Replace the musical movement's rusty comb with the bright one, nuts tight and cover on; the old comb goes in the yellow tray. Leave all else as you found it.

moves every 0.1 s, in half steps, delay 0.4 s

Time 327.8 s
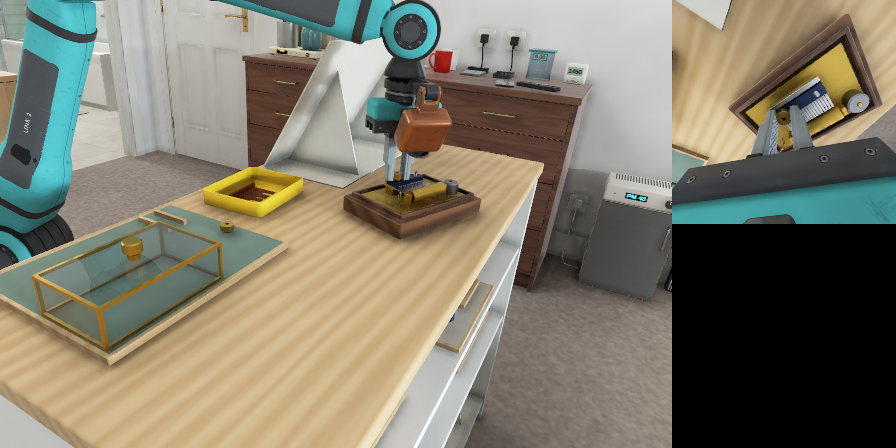C526 R530571441500600500599500517018

R498496501500638500500
R497496500500620500500
R497496501500586500500
R497496501500550500500
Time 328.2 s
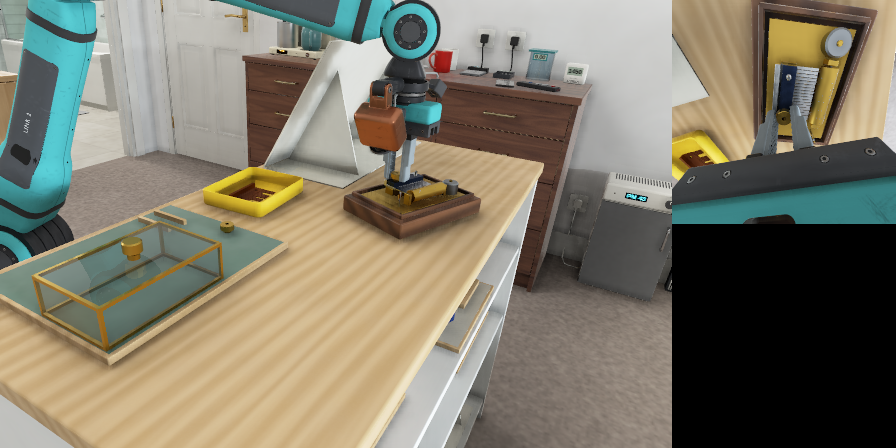C526 R530571441500600500579500439018

hold
hold
hold
hold
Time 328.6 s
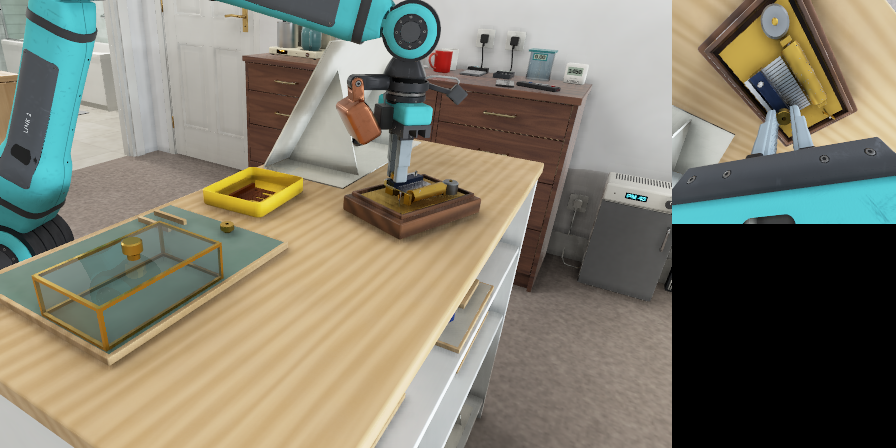C526 R530571441500600500527500404018

R498496502500500500515
R498496502500500500509
hold
hold
R498498500500494500500
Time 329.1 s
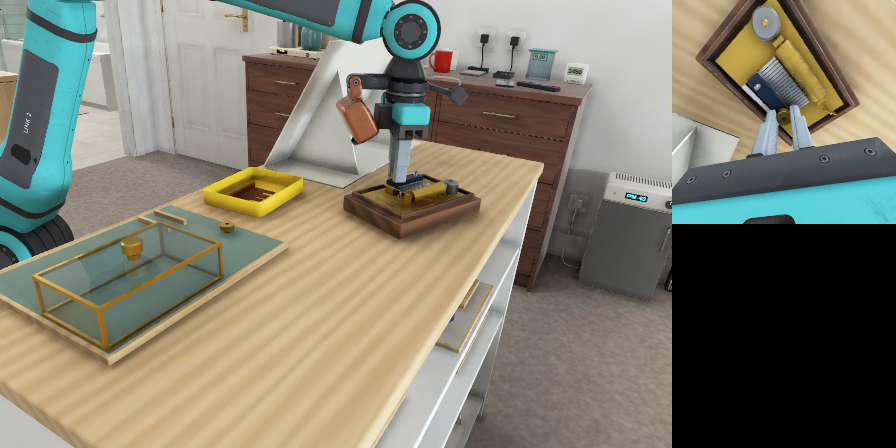C526 R530571441500600500521500402018

R498498500500470500500
R498498500500438500500
R499496498500402500500
R499496497500376500500
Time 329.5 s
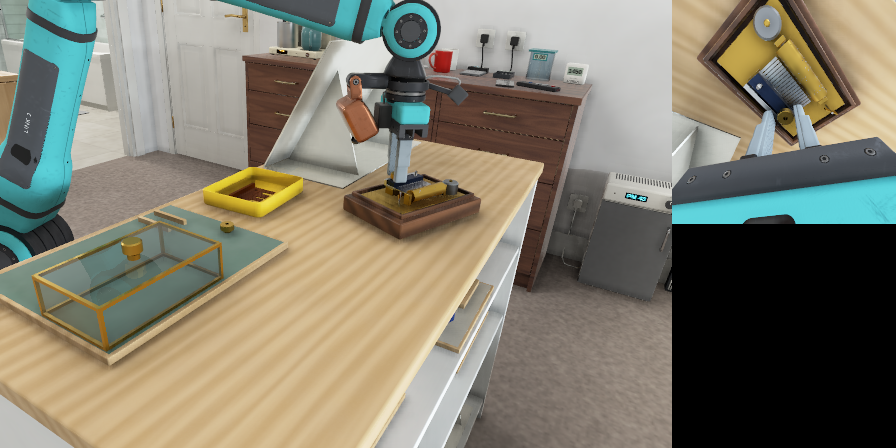C526 R530571442500600500521500402027

R496496498500362500500
R498498499500356500500
R497498500500354500500
R497498499500354500500
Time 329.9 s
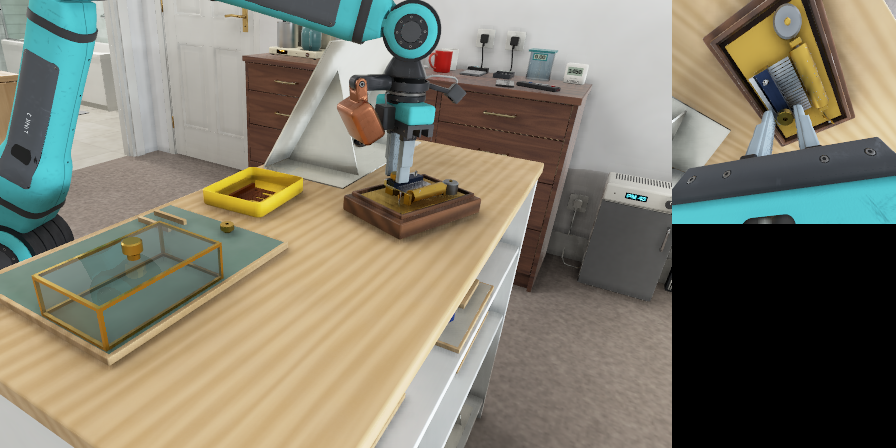C526 R530571441500600500547500412027

R498496499500354500500
R496496498500354498500
R496496499500354498500
R496496499501354498500
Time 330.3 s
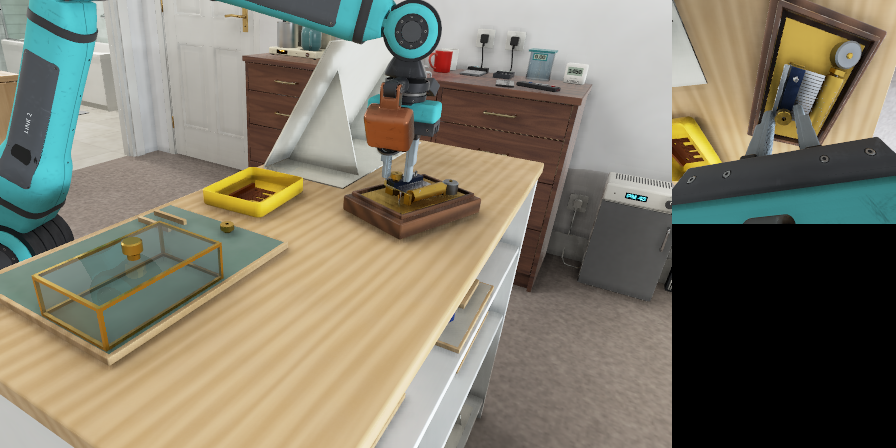C526 R530571441500600500596500472027

R497496498500354500500
R497498497500354500500
R497498499500352500500
R498498501500352500500
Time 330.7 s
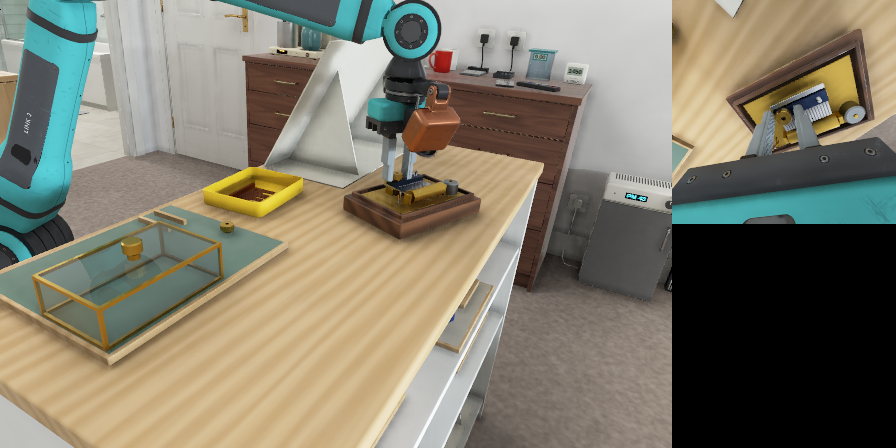C526 R530571441500600500585500553027

R498496500500354500500
R498496500500354500500
R498496500500354500500
R498496499500354500500
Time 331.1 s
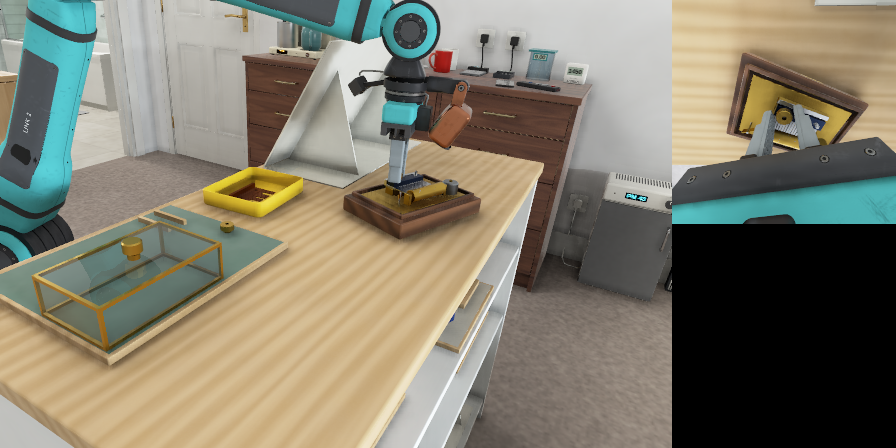C526 R530571441500600500518500598027

R498498499500354500500
R497498500501356502500
R497498499501370502500
R498498499500390500500
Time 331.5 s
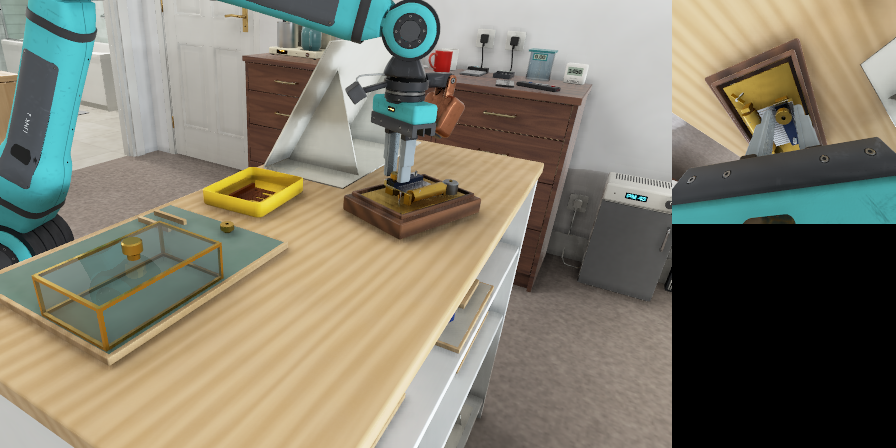C526 R530571441500600499439501579027

R498498498500428500500
hold
hold
hold
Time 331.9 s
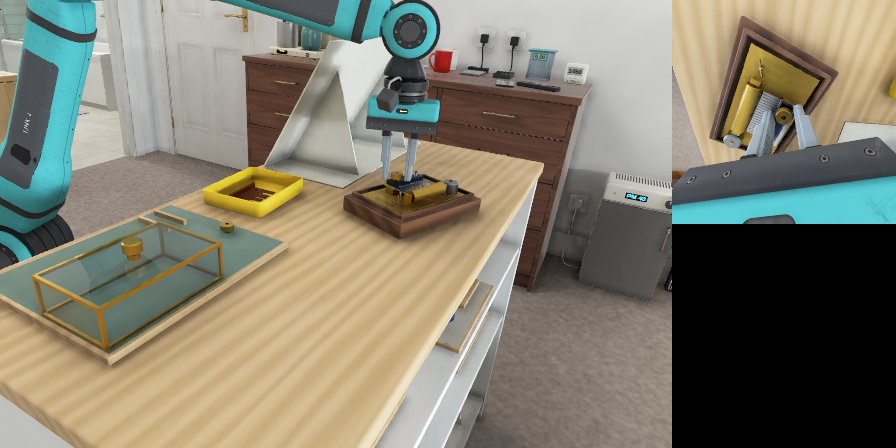C526 R530571441500600500401500510027

R498498500500500500500
hold
R498496500500500500485
hold
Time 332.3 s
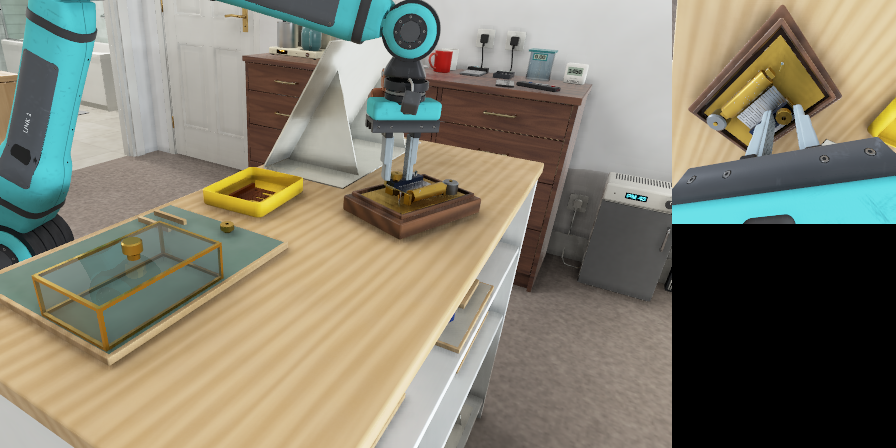C526 R530571441500600500402500479027

R498496500
hold
R498496500500512500500
R498496500500532500500
R498496500500564500500
R498496500500598500500
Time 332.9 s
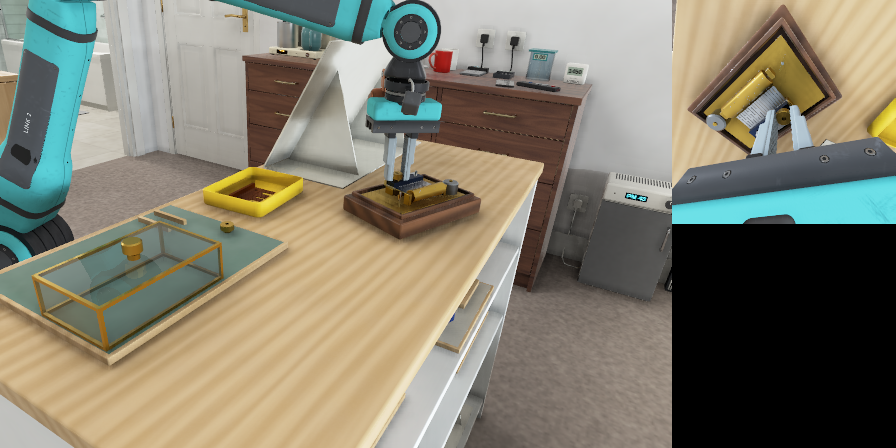C526 R530571441500600500402500479018

R498496500500626500500
R498496500500640500500
R498496501499644498500
R498496501499646498500
